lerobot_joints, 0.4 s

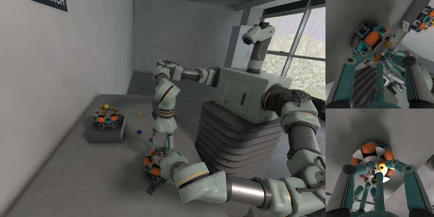R joints 99 4 -99 79 -110 99 66, 513 52 99, 0 1 -100, -92 38 1, 27, tips 0 -21 146, 20 11 147, -18 10 147. L joints 69 43 -67 77 -78 88 -42, 541 133 101, -13 -84 -53, 80 -40 44, 27, tips 0 21 147, 20 -13 147, -17 -10 147. Torso joints 338. Base. Camera 756 522 513, -40 -82 -41, -91 41 7
{"right_j1.pos": 98.9, "right_j2.pos": 3.7, "right_j3.pos": -99.1, "right_j4.pos": 79.1, "right_j5.pos": -109.9, "right_j6.pos": 99.2, "right_j7.pos": 66.0, "right_grip.pos": 19, "right_thumb_x.pos": 0.0, "right_thumb_y.pos": -21.2, "right_thumb_z.pos": 146.3, "right_index_x.pos": 20.3, "right_index_y.pos": 11.3, "right_index_z.pos": 147.2, "right_middle_x.pos": -18.1, "right_middle_y.pos": 10.2, "right_middle_z.pos": 146.6, "left_j1.pos": 68.9, "left_j2.pos": 42.8, "left_j3.pos": -67.4, "left_j4.pos": 76.8, "left_j5.pos": -77.8, "left_j6.pos": 87.9, "left_j7.pos": -41.7, "left_grip.pos": 19, "left_thumb_x.pos": 0.0, "left_thumb_y.pos": 20.9, "left_thumb_z.pos": 146.8, "left_index_x.pos": 20.2, "left_index_y.pos": -13.1, "left_index_z.pos": 147.0, "left_middle_x.pos": -16.9, "left_middle_y.pos": -9.7, "left_middle_z.pos": 146.9, "t1.pos": 338.5, "forward.pos": 0.0, "left.pos": 0.0, "turn_left.pos": 0.0}

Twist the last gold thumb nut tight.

{"right_j1.pos": 89.0, "right_j2.pos": 22.5, "right_j3.pos": -86.8, "right_j4.pos": 96.4, "right_j5.pos": -109.0, "right_j6.pos": 77.4, "right_j7.pos": 53.4, "right_grip.pos": 13, "right_thumb_x.pos": 0.0, "right_thumb_y.pos": -14.8, "right_thumb_z.pos": 146.3, "right_index_x.pos": 20.5, "right_index_y.pos": 11.4, "right_index_z.pos": 146.1, "right_middle_x.pos": -10.4, "right_middle_y.pos": 6.0, "right_middle_z.pos": 146.8, "left_j1.pos": 81.3, "left_j2.pos": 41.0, "left_j3.pos": -76.2, "left_j4.pos": 87.0, "left_j5.pos": -94.1, "left_j6.pos": 90.7, "left_j7.pos": -47.4, "left_grip.pos": 25, "left_thumb_x.pos": 0.0, "left_thumb_y.pos": 25.1, "left_thumb_z.pos": 146.7, "left_index_x.pos": 22.3, "left_index_y.pos": -13.3, "left_index_z.pos": 146.4, "left_middle_x.pos": -21.6, "left_middle_y.pos": -12.8, "left_middle_z.pos": 147.0, "t1.pos": 338.5, "forward.pos": 0.0, "left.pos": 0.0, "turn_left.pos": 0.0}
